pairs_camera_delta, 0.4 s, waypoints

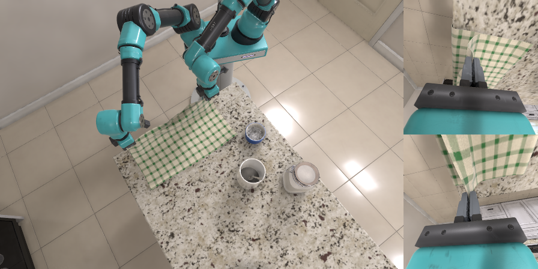R -297 36 1015, 8 41 91, 55 74 -39, 3. L 30 -170 1089, 6 37 93, 55 76 -34, 3. Camera 1072, -6 -37 -93

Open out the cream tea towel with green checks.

R: position x=-21 y=-7 z=+73 rotation rx=+2.8 ry=-0.8 rz=+0.1 grip=+1 | L: position x=-23 y=-12 z=+71 rotation rx=+0.1 ry=-0.1 rz=+0.0 grip=-3
